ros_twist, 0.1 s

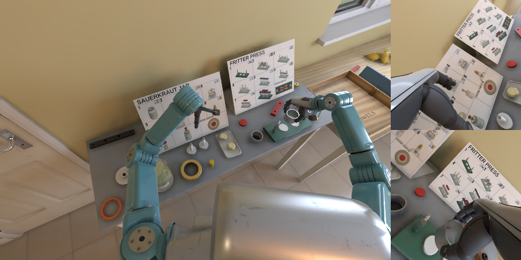R 637 -297 135, -1 1 -100, 88 48 0, 51, tips 15 13 124, 21 78 125, 4 78 126. L 542 148 254, 0 0 -100, -100 0 0, 96, tips 15 12 123, 21 -106 124, 4 -106 125. Base. Camera 81 110 846, 54 6 -84, 5 -100 -4

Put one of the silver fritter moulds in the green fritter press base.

right_twist: {linear: {x: 0.012, y: -0.013, z: -0.157}, angular: {x: 0.07, y: 0.00, z: -0.02}}
right_gripper: {position: 0.036}
right_thumb: {thumb_x: 0.000, thumb_y: 0.000, thumb_z: 0.000}
right_index: {index_x: 0.000, index_y: 0.000, index_z: 0.000}
right_middle: {middle_x: 0.000, middle_y: 0.000, middle_z: 0.000}
left_twist: {linear: {x: 0.000, y: 0.000, z: 0.000}, angular: {x: 0.00, y: 0.00, z: 0.00}}
left_gripper: {position: 0.096}
left_thumb: {thumb_x: 0.000, thumb_y: 0.000, thumb_z: 0.000}
left_index: {index_x: 0.000, index_y: 0.000, index_z: 0.000}
left_middle: {middle_x: 0.000, middle_y: 0.000, middle_z: 0.000}
cmd_vel: {linear: {x: 0.000, y: 0.000}, angular: {z: 0.00}}
